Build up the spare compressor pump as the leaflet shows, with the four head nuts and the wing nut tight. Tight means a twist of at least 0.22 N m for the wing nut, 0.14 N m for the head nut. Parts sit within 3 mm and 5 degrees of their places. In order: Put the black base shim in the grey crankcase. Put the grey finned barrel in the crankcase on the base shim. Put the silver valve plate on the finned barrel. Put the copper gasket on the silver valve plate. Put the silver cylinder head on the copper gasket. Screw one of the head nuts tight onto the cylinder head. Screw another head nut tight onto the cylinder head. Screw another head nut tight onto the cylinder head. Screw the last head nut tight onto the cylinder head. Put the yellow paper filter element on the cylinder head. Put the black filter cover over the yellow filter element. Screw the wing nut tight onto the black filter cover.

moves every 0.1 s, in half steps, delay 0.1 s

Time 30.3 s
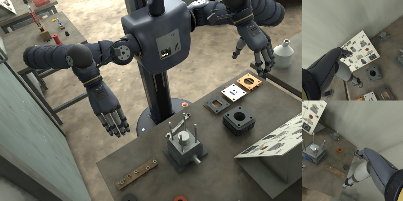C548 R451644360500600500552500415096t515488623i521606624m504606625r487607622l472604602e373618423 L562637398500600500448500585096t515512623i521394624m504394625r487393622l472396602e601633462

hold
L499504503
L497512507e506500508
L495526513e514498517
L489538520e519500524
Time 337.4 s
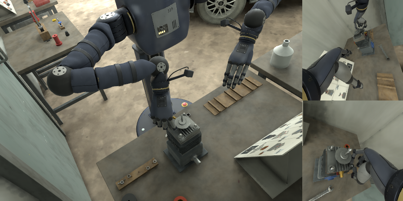C548 R490677372500600500497500400000t509538606i527556609m506545571r490541564l478540558e414614378 L555666416486598487550518585096t515514622i521391623m504391624r487391621l472393600e621623507

R500502500t506503498
Rt506503498i496496497
Rt506503497i496496497
Rt506504497
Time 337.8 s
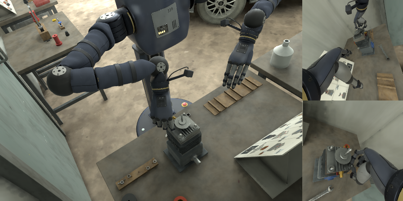C548 R490677372500600500497500400001t512536606i523558609m506545571r490541564l478540558e414614379 L555666416486598487550518585096t515514622i521391623m504391624r487391621l472393600e621623507

Rt506504497i497495497
Rt505505498
Rt504505498
Rt502499500i499502500
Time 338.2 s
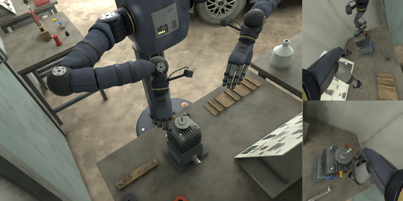C548 R490677372500600500497500400001t517535606i519558609m506545571r490541564l478540558e414614379 L555666416486598487550518585096t515514622i521391623m504391624r487391621l472393600e621623507

Rt502497500i499505500
Rt500497500i500505500
Rt496498500i504502500
Rt491501500i508499500
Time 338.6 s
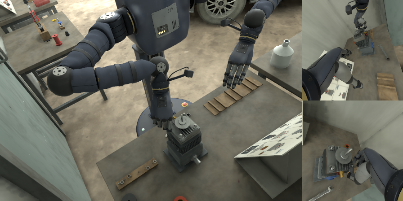C548 R490677372500600500497500400006t518532605i519563609m506545571r490541564l478540558e414614378 L555666416486598487550518585096t515514622i521391623m504391624r487391621l472393600e621623507

Rt489502500i509496499
Rt493503500i506496499
Rt498504500i501495499
Rt503506499i497494499
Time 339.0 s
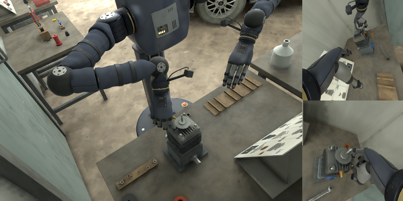C548 R490677372500600500497500400002t507535606i528559608m506545571r490541564l478540558e414614378 L555666416486598487550518585096t515514622i521391623m504391624r487391621l472393600e621623507

Rt505507498i496493498
Rt505504499
Ri497496498
Rt505503499i496496498
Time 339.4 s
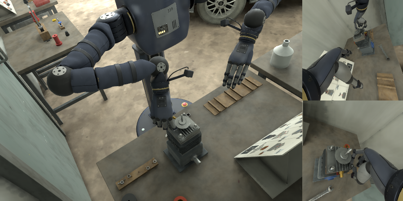C548 R490677372500600500497500400000t509537606i527556608m506545571r490541564l478540558e414614378 L555666416486598487550518585096t515514622i521391623m504391624r487391621l472393600e621623507

Rt506503498
Rt507503497i496496497
Ri496496497
Rt506504497i496496497
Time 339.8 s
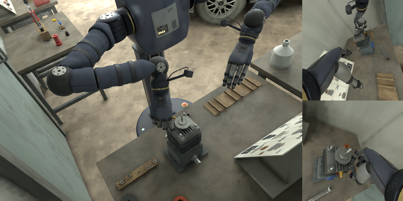C548 R490677372500600500497500400001t514535606i523558609m506545571r490541564l478540558e414614379 L555666416486598487550518585096t515514622i521391623m504391624r487391621l472393600e621623507

Rt505505497
hold
Rt502499500i499501499
Rt502498500i499504500
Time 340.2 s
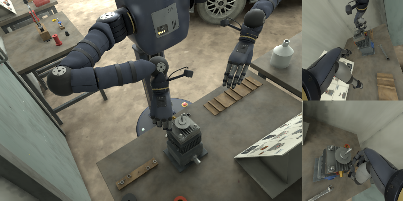C548 R490677372500600500497500400001t517535605i519558609m506545571r490541564l478540558e414614379 L555666416486598487550518585096t515514622i521391623m504391624r487391621l472393600e621623507

Rt501497500i499505500
Rt498498500i502503500
Rt493500500i506500500
Rt490501500i510497500
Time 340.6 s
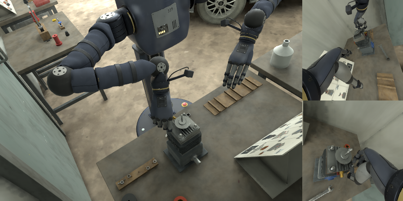C548 R490677372500600500497500400006t517532605i520563608m506545571r490541564l478540558e414614378 L555666416486598487550518585096t515514622i521391623m504391624r487391621l472393600e621623507

Rt490502500i508496500
Rt495503500i503495499
Rt501505500i498494499
Rt505507499i496493498
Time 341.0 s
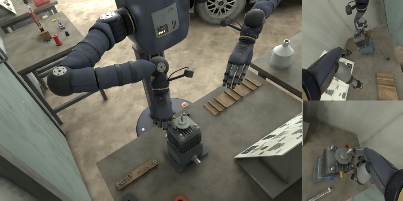C548 R490677372500600500497500400001t507535605i528558608m506545571r490541564l478540558e414614378 L555666416486598487550518585096t515514622i521391623m504391624r487391621l472393600e621623507

Rt505505499i496495498
Rt505504499
hold
Rt506503498i497496497
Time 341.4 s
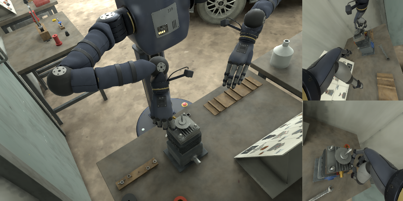C548 R490677372500600500497500400000t509537606i526557609m506545571r490541564l478540558e414614378 L555666416486598487550518585096t515514622i521391623m504391624r487391621l472393600e621623507

Rt506503498i496496498
Rt507503497i495496497
Rt507504497
Ri497495497
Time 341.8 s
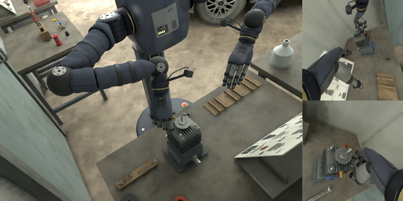C548 R490677372500600500497500400001t514535606i521558609m506545571r490541564l478540558e414614379 L555666416486598487550518585096t515514622i521391623m504391624r487391621l472393600e621623507

Rt505505498
Rt502499500i498500499
Rt502498500i499503500
Rt501497500i499505500
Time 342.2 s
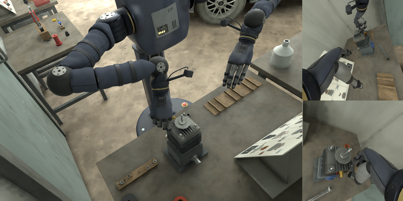C548 R490677372500600500497500400002t518535606i518558608m506545571r490541564l478540558e414614379 L555666416486598487550518585096t515514622i521391623m504391624r487391621l472393600e621623507

Rt499498500i501504500
Rt495499500i505501500
Rt491501500i509498500
Rt490502500i510496500
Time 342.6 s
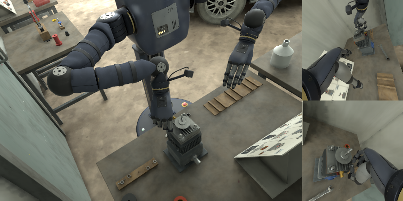C548 R490677372500600500497500400006t515533605i521562609m506545571r490541564l478540558e414614378 L555666416486598487550518585096t515514622i521391623m504391624r487391621l472393600e621623507

Rt493503500i505496499
Rt499504500i500495499
Rt503506499i496493498
Rt505507498i496493498
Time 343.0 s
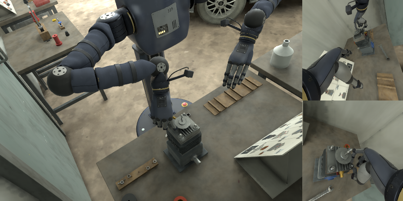C548 R490677372500600500497500400000t508536606i528557608m506545571r490541564l478540558e414614378 L555666416486598487550518585096t515514622i521391623m504391624r487391621l472393600e621623507

Rt505504499i497496499
Ri497496498
Rt505503498i496496497
Rt506502498i496496497
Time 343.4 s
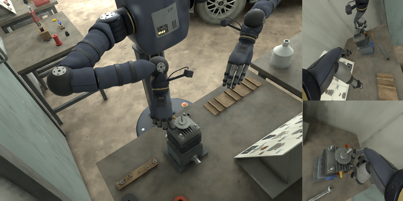C548 R490677372500600500497500400000t510538606i526556609m506545571r490541564l478540558e414614379 L555666416486598487550518585096t515514622i521391623m504391624r487391621l472393600e621623507

Rt507503498i496496497
Rt507503498i496496497
Rt507504497i496496497
Rt506504497
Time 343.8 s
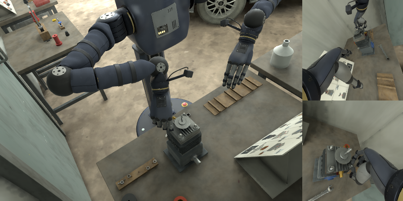C548 R490677372500600500497500400001t514535606i521558609m506545571r490541564l478540558e414614379 L555666416486598487550518585096t515514622i521391623m504391624r487391621l472393600e621623507

hold
Rt503499500i499501500
Rt502498499i499504499
Rt501497500
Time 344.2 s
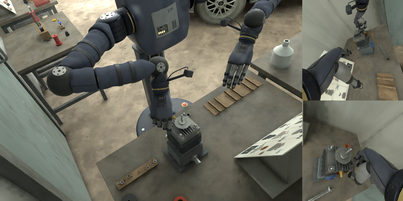C548 R490677372500600500497500400002t518534606i518559609m506545571r490541564l478540558e414614379 L555666416486598487550518585096t515514622i521391623m504391624r487391621l472393600e621623507

Rt497498500i503503500
Rt493500500i508500500
Rt490502500i510497500
Rt492503500i507496500
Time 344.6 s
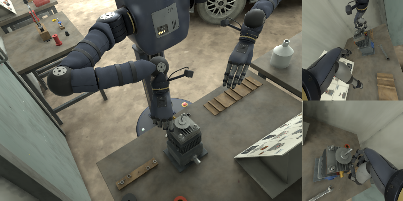C548 R490677372500600500497500400006t513532605i524562608m506545571r490541564l478540558e414614378 L555666416486598487550518585096t515514622i521391623m504391624r487391621l472393600e621623507

Rt496504500i502495500
Rt502505500i498494499
Rt505507499i496493498
Rt505504499i496495498
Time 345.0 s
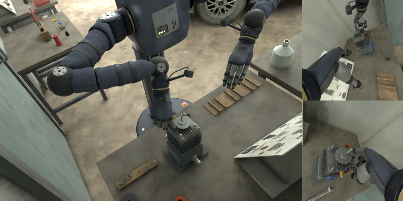C548 R490677372500600500497500400000t509537606i527556608m506545571r490541564l478540558e414614378 L555666416486598487550518585096t515514622i521391623m504391624r487391621l472393600e621623507

hold
Rt505503498
Ri497496498
Rt506503498i496497498
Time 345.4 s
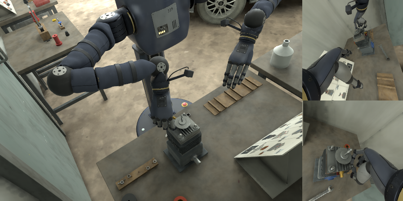C548 R490677372500600500497500400000t511536606i525556609m506545571r490541564l478540558e414614378 L555666416486598487550518585096t515514622i521391623m504391624r487391621l472393600e621623507

Rt506504498i496497498
Rt506504497i496496497
Rt506504497i497496497
hold
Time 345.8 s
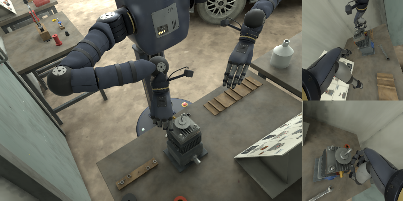C548 R490677372500600500497500400001t515535606i520558609m506545571r490541564l478540558e414614378 L555666416486598487550518585096t515514622i521391623m504391624r487391621l472393600e621623507

Rt503499500i499500500
Rt502498500i499503500
Rt502497500i499505500
Rt498498500i501504500
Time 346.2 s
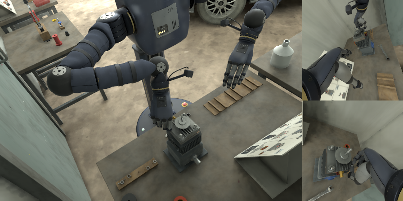C548 R490677372500600500497500400004t519533606i518560608m506545571r490541564l478540558e414614379 L555666416486598487550518585096t515514622i521391623m504391624r487391621l472393600e621623507

Rt494500500i506501500
Rt490501500i509498500
Rt490502500i509496500
Rt494503500i504495500
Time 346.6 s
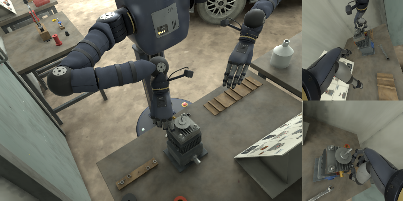C548 R490677372500600500497500400005t511533606i526562609m506545571r490541564l478540558e414614378 L555666416486598487550518585096t515514622i521391623m504391624r487391621l472393600e621623507

Rt500505500i499494499
Rt504507499i496493498
Rt505507498i496494497
Rt505504499i497496498
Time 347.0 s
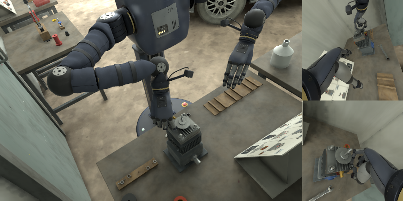C548 R490677372500600500497500400000t508538606i527556608m506545571r490541564l478540558e414614378 L555666416486598487550518585096t515514622i521391623m504391624r487391621l472393600e621623507

Ri497496498
Rt506502498i496496498
Rt507502498
Rt507502497i496496497
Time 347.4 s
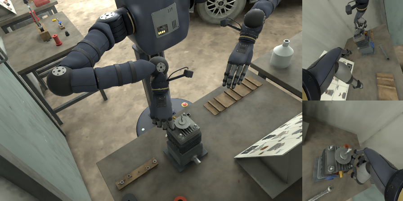C548 R490677372500600500497500400000t510537606i524557609m506545571r490541564l478540558e414614379 L555666416486598487550518585096t515514622i521391623m504391624r487391621l472393600e621623507

Rt508503498i497497498
Rt508503498i497497498
Rt508504498
hold
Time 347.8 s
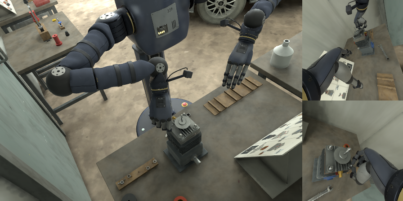C548 R489677372500600500497500400000t512536606i520557608m506545571r490541564l478540558e413614379 L555666416486598487550518585096t515514622i521391623m504391624r487391621l472393600e621623507

R508498504500498500500t506498500i498503500
Rt506496500i498506500
Rt505496500i500506500
Rt497498500i504503500
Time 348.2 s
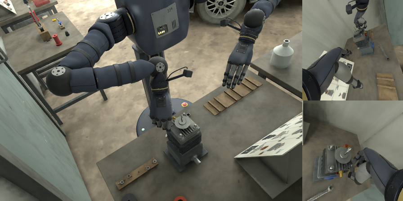C548 R490677373500600500498500400004t518533606i518561608m506545571r490541564l478540558e413614379 L555666416486598487550518585096t515514622i521391623m504391624r487391621l472393600e621623507

Rt491500500i508499500
Rt489502500i509496500
Rt493503500i506495500
R500500500t498504500i501495500
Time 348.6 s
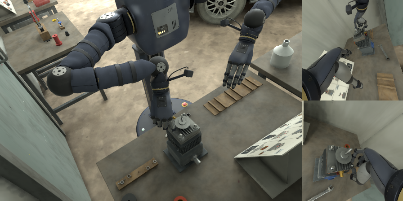C548 R490677372500600500498500400004t509534606i527560608m506545571r490541564l478540558e414614378 L555666416486598487549518585096t515514622i521391623m504391624r487391621l472393600e621623507

Rt503506499i497494499
Rt505507499i496493498
Rt505504499i497495498
Ri497496498
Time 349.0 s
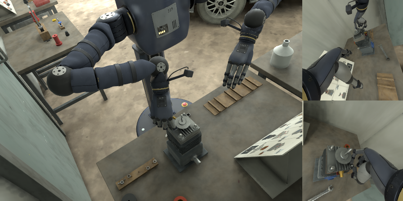C548 R490677372500600500498500400000t509538606i527556609m506545571r490541564l478540558e414614379 L555666416486598487550518585096t515514622i521391623m504391624r487391621l472393600e621623507

Rt505502498i496496497
Rt506502498i496496497
Rt507502498i496496497
Rt507503498i496496497
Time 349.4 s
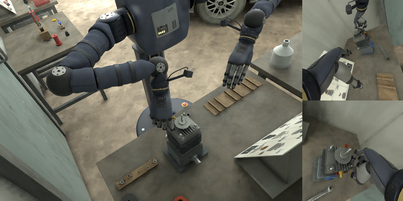C548 R490677372500600500497500400000t511537606i523557609m506545571r490541564l478540558e413614379 L555666416486598487550518585096t515514622i521391623m504391624r487391621l472393600e621623507

Rt508503498
Ri498496498
Rt508503498
Rt506502499i500497499
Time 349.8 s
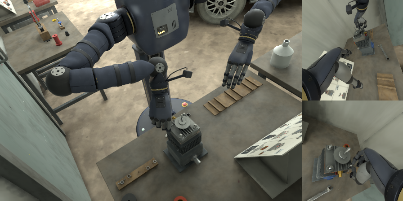C548 R489677372500600500497500400000t513536605i519557608m506545571r490541564l478540558e413614379 L555666416486598487550518585096t515514622i521391623m504391624r487391621l472393600e621623507

Rt506499499i500502499
Rt506496500i499506500
hold
Rt501497500
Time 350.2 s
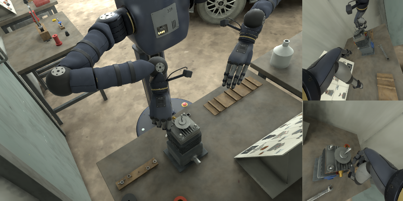C548 R490677373500600500498500400004t519534605i518561608m506545571r490541564l478540558e413614379 L555666416486598487550518585096t515514622i521391623m504391624r487391621l472393600e621623507

Ri500501500
hold
hold
Rm500500501
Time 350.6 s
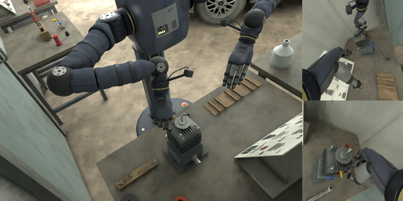C548 R490677372500600500498500400007t519532605i518563608m506545571r490541564l478540558e414614378 L555666416486598487549518585096t515514622i521391623m504391624r487391621l472393600e621623507

Rt499498501i499501500m500500502r500500502l500499501
Rl500499502
Rt499504501i500495500m500499502
hold
Ri501495500
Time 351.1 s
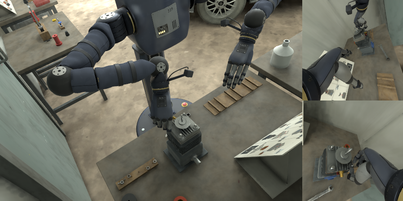C548 R490677372500600500498500400007t518531606i518563608m506544574r490541566l478539559e414614379 L555666416486598487550518585096t515514622i521391623m504391624r487391621l472393600e621623507

Rt500502500i501495500
Rt501501499i501496498
Rt501501498m500500498r500500499l501500499
Rt501503498i501495497r500500498l501500498
Rm500500498
Ri500494497m500500498r500500498
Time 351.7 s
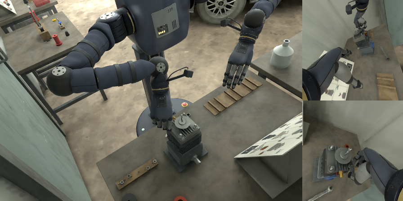C548 R490677372500600500498500400001t518534606i519558608m506544572r490541564l479539558e413614379 L555666416486598487550518585096t515514622i521391623m504391624r487391621l472393600e621623507

Rt500505498l500500499
Ri501493497m500500498r500500498l500500499
Rt501506497i502492496l500500499
Rl500500499
Rt501507497i502491495m500500499
hold
Rt500508496i501490494m500500499r500501499l500500499
R502500499
R500500500t501510495i502489493m500500499
hold
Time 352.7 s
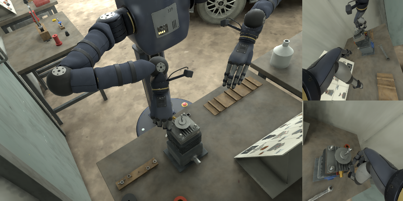C548 R490677372500600500498500400001t517534606i518558608m506544569r490541561l479540555e413614379 L555666416486598487550518585096t515514622i521391623m504391624r487391621l472393600e621623507

R500500500t501511495i502487493r499500499l500501499
Rt501512494m500500499
Ri501486492
Rt501513493r500500499
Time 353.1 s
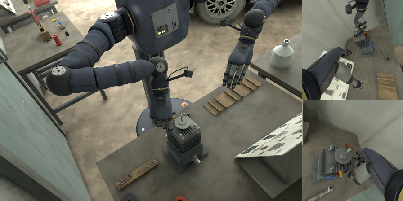C548 R490677372500600500498500400001t518534606i521558609m506544568r490541560l479540554e413614379 L555666416486598487550518585096t515514622i521391623m504391624r487391621l472393600e621623507

Rt501514493i502485491
hold
Rt501515492i503484490m500501499l500500499
hold
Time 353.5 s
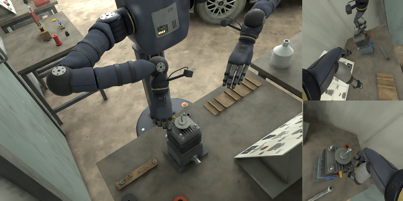C548 R490676372500600500498500400001t518534606i519557609m506544567r490541560l478541554e413614379 L555666416486598487550518585096t515514622i521391623m504391624r487391621l472393600e621623507

Rt501516491i502483489r500501499
R500500500
Rt501517490i503482488m500500499
Rt501518489i503482487r500500499
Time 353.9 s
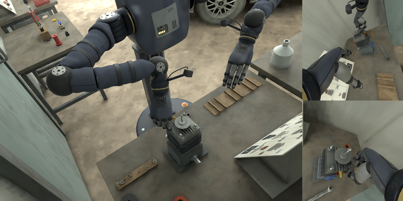C548 R490676372500600500498500400001t518534606i519557609m506545566r490542559l478541553e413614379 L555666416486598487550518585096t515514622i521391623m504391624r487391621l472393600e621623507

hold
Rt502519488i504481486m500500499l500501499
hold
Rt502520487i504480485m500500499r500501499
hold
R500500500500504500500t502521486i504479484m500500499l501500499
R500500500500508500500
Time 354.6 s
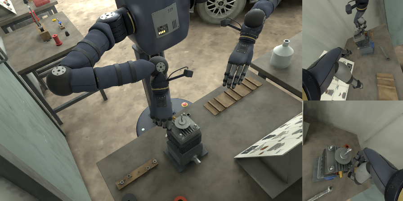C548 R490676372500600500497500400001t518534606i519557609m506545564r490543557l478541552e413614379 L555666416486598487550518585096t515514622i521391623m504391624r487391621l472393600e621623507

R500500500500508500500t503522485i505478483r500500499
R500500500500508500500
R500500500500508500500t503523484i505477482m500500499
R500500500500508500500
